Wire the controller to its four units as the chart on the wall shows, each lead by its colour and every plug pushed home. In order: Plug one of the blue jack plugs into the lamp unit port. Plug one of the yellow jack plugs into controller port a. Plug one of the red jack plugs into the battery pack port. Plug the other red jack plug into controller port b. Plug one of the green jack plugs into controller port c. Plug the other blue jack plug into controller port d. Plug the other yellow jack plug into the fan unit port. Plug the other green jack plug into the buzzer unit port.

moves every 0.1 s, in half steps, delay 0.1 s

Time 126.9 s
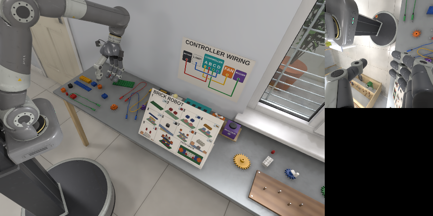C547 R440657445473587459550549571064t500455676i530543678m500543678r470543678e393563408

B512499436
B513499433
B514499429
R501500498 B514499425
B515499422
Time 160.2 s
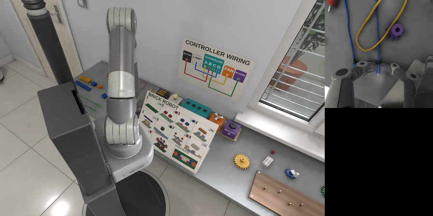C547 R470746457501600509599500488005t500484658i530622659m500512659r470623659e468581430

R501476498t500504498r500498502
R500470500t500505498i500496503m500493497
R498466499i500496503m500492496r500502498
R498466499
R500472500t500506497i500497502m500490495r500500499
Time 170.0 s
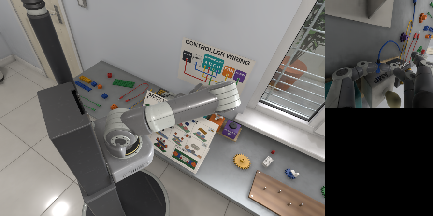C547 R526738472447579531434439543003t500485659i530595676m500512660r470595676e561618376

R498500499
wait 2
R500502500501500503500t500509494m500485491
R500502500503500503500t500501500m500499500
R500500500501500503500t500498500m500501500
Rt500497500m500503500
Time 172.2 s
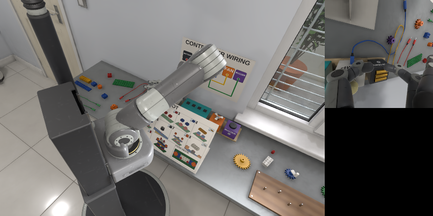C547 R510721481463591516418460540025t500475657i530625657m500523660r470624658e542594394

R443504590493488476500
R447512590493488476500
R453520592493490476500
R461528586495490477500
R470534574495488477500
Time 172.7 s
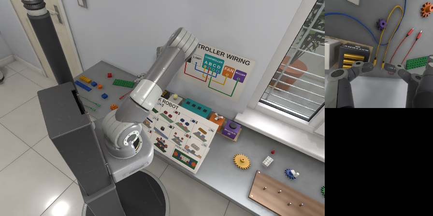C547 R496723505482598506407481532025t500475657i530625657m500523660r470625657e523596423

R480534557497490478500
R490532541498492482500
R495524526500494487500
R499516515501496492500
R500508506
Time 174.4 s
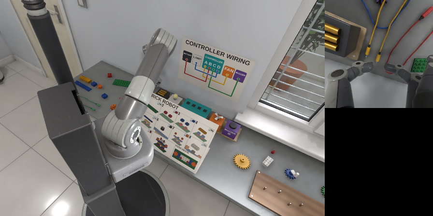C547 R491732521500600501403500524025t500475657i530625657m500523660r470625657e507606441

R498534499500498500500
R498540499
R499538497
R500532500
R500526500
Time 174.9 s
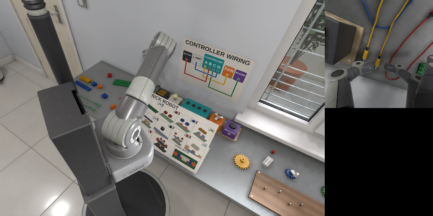C547 R491741521500600501403500523025t500475657i530625657m500523660r470625657e507611444

R500524500
R500520500
R500514500
R500506500
hold
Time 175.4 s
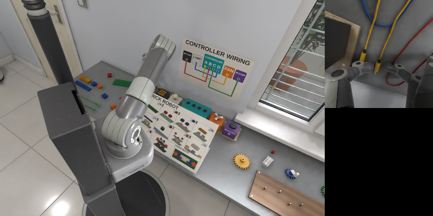C547 R491747521500600501403500523025t500475657i530625657m500523660r470625657e507615445

hold
Rt500504501m500496500
Rt500505501m500495500
Rm500495500
Rt500504500m500495500
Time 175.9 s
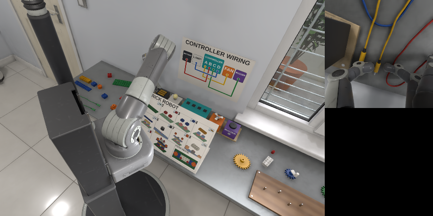C547 R491747521501600501403500523020t500477658i530625657m500520660r470625657e507615446

Rt500503500m500495500
Rt500503500m500495500
Rt500504500m500495500
Rt500504500m500495500
Rt500499500m500499500
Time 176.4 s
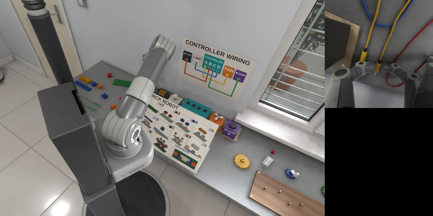C547 R491747521500600501403500523008t500482658i530625657m500513660r470625657e507615445

Rt500502498i500498502m500495497r500499501
Ri500496504r500498502
R500494500t500504498i500494505m500495497r500497503
R500488500i500496504r500496503
R500480500t500504498i500496503m500495498r500495504
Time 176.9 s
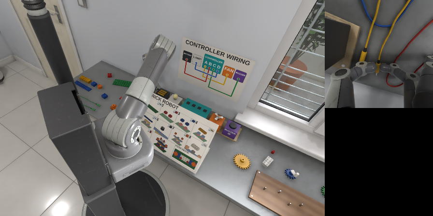C547 R491747521500600501403500523005t500483657i530621660m500511659r470623659e507615445

R500476500i500495504m500494497r500495504
R502470501t500505498i500494504m500493497r500492506
R502466501i500493505m500492496r500492506
R500468500t500506497i500494504m500491496r500493505
R498474499i500492505m500490495r500494504
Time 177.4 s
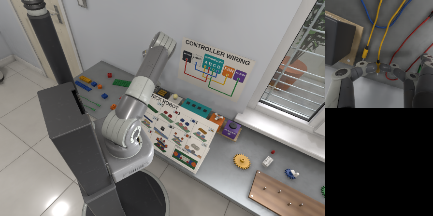C547 R491740521500600502403500523004t500484658i530613666m500511660r470613666e507610443

R500484500t500507496i500493504m500489494r500495503
Rt500508496i500493504m500488494r500495503
Ri500493504m500488493r500494503
Ri500492504m500487493r500494504
Rt500509495r500493503
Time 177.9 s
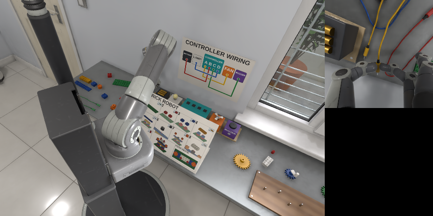C547 R491736521500600501403500523004t500484658i530603672m500511660r470605671e507608442

Ri500495502r500494503
R500494500
R501484498i500497501m500487492r500496502
R501466496
R503444497500502500500
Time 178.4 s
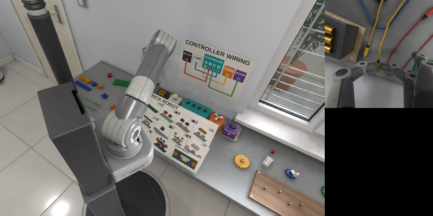C547 R491735521500600501403500523004t500484658i530596675m500511660r470597675e507607442

R505414498
R505390498498502499500m500485491e500446464
R507370498498504499500
R508356496t500511494m500483489
R508348494498504499500t500513492m500480487
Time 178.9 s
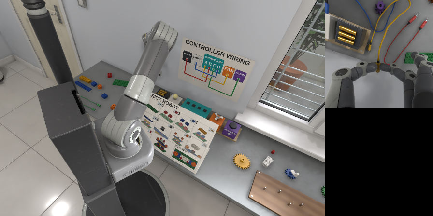C547 R492710520501600502403500525004t500484658i530595676m500511660r470595676e506594433

R506346496t500514492m500478486
R506350496498504499500t500515491i500501500m500477485r500501499
R506352496500504500500i500502499m500476484r500502499
R504350495502504501500t500516490i500503499m500476483
R503346497504504499500m500475483r500502499
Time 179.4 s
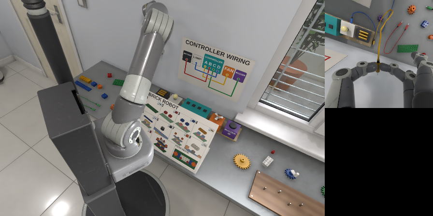C547 R494669519501600502404500528003t500484659i530596676m500511661r470596676e500579421

R503348492509504499500m500475482
R503350486513504498500t500517489m500474481
R505356479516504497500i500499501r500499500
R503368473516504497500t500518488i500498501m500473480
R506392470511504498500
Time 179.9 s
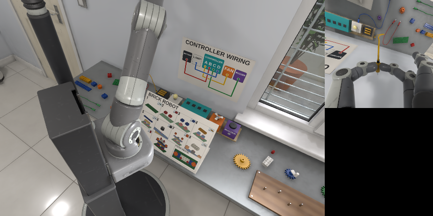C547 R495627516503599513405498531003t500484659i530598675m500511661r470597675e493568408

R517412464507504498500i500498501r500499501
R528440457500504500500
R535462449491504501500
R543480443487504502500
R554494438482504502500
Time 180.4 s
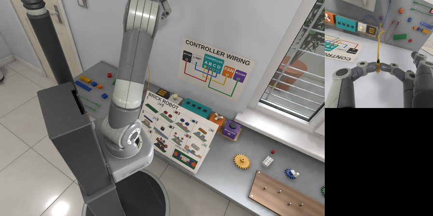C547 R500606505504598517406498535003t500484659i530596676m500511661r470596676e489562398

R564500431482504504500
R576500429483504505500
R586500424487504502500
R594500419489504502500
R603500413491504501500
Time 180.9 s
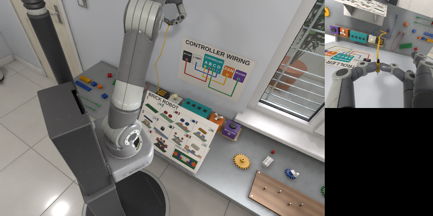C547 R518605486501600505407500538003t500484659i530595676m500511661r470596676e491560391

R611500408
R616502405496504499500
R618502406498504499500
R619502408498504499500
R619502408498504499500
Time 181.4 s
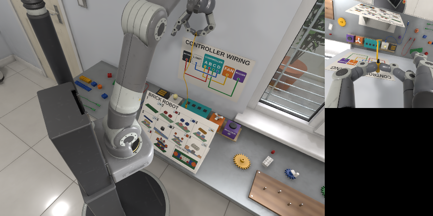C547 R548605461501600501409500541003t500484659i530595676m500511661r470596676e493558381

R614502404498504499500
R605500399498504499500
R598498397498504499500e536510477
R593498397499504497500
R588500402501504496500
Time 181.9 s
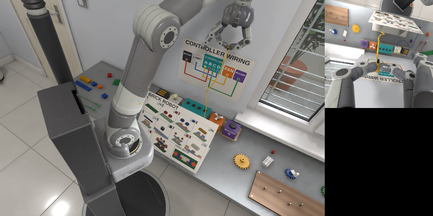C547 R579605434500600501410500544003t500484659i530595676m500511661r470595676e502560376

R577502406502504494500
R567500411501504492500
R562498414501504490500t500516489i500499500m500475482r500498500
R553498421502504488500t500513492i500497501m500480487r500497501
R542500430501504490500t500510494i500495502m500485491r500495502
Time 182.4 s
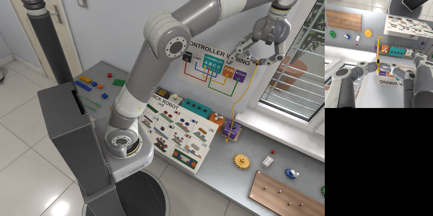C547 R600605409506600503412504547003t500484659i530595676m500511661r470595676e508562370

R532502439499504491500i500498501r500498501
R528506450498504493500t500509494m500486491r500501500
R521514463499504496500i500502499
R515522476501504498500
R505538491499504504500
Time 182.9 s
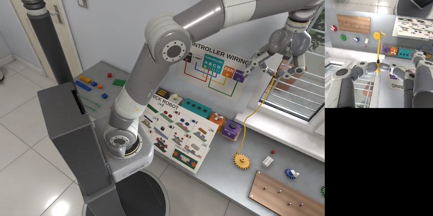C547 R609606393512599503414509550003t500484659i530592677m500511661r470593677e508562366

R495558509497504508500
R484578528498504512500
R473590548497502514500t500510494i500501500m500485491r500501499
R462598559500502513500t500512493m500482489
R454600564504502514500t500513492m500480487
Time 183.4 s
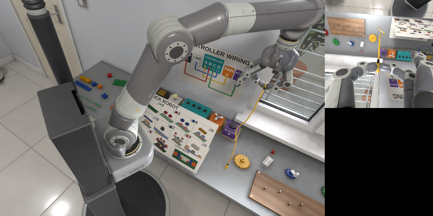C547 R606624397504600501415503553003t500484659i530594677m500511661r470594677e509562367

R451596561507502515500t500515490m500477484
R452594559509500516500t500517489m500475482
R452592557511500517500t500518488m500473480
R449588554513500517500
R447588554514500515500
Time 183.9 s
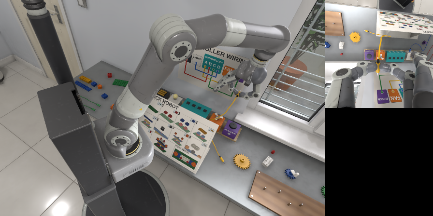C547 R593651414490599507416487554003t500484659i530595677m500511660r470595676e512564370

R447592554514500515500
R447592554513500517500
R445594553513500517500
R444594550512500515500
R445592548512502515500
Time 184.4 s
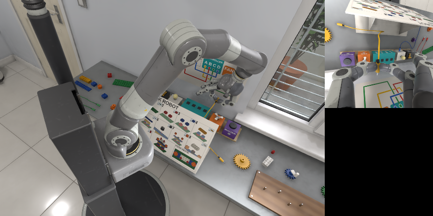C547 R578677429474595518420468551003t500484659i530595677m500511660r470595676e519568372

R443590548513502517500
R439588546513500517500
R439586542514500515500
R437588539514500515500
R439590534512502515500
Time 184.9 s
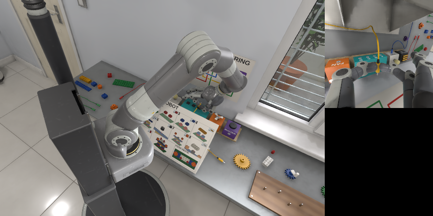C547 R561702443459587528427451547003t500484659i530595677m500511660r470595676e532577374

R439590527511502512500
R443584522509500510500
R449578518506500506500
R462570516
R474560512
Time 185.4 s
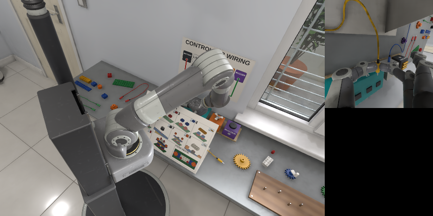C547 R545725450450579534434439543003t500484659i530595677m500511660r470595676e546592376

R488546511
R497532509
R501520509
R504512508t500515490i500498500m500478485r500498501
R504506506t500512492i500496502m500482489r500495502
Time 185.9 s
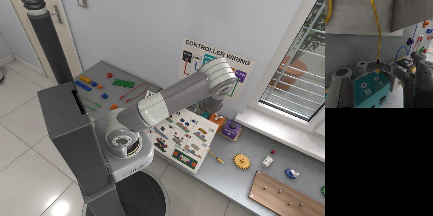C547 R541737454450579535434439543003t500484659i530595677m500511660r470595676e551600380

R503502503t500509494i500496501m500486492r500496502
R501500503i500499500r500499501
Ri500501499r500502499
hold
Ri500503499r500502499
hold
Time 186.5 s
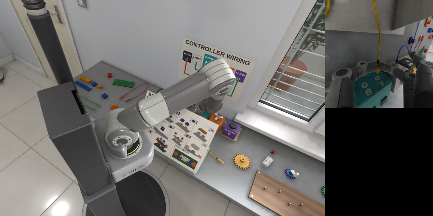C547 R542738455450579535434439543003t500484659i530592677m500511661r470593677e551601381

hold
R502502501
hold
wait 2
R501500503
R502500505
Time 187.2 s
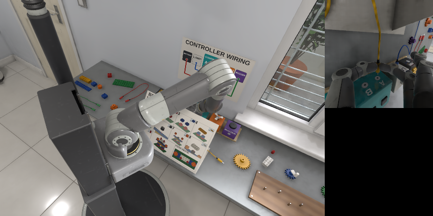C547 R542738455450579535434439543003t500484659i530594676m500511661r470594676e552601381

R504500508
R504500508
R504500506
R504500506
R504500506
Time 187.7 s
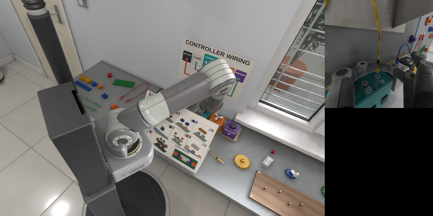C547 R543738456450579535434439543003t500484659i530594676m500511661r470594676e552602382

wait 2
Rt500511493m500484490r500501500
Rt500509494m500486492
Rt500510493m500485491
Rt500510494m500486492r500499500
Rt500509494
R501500503t500511493m500484490
R502500505t500513491m500481488r500501500
R504500508t500514490m500479486
